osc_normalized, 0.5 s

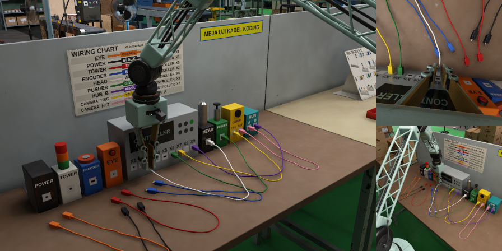R 436 -804 924, 0 -5 -100, 100 -1 0, 15. Base. Camera 1041 233 1540, -56 -74 -37, -79 61 -2

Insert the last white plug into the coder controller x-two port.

[0.004, -0.023, -0.005, 0.000, 0.000, 0.000, 1.00, 0.000, 0.000, 0.000]
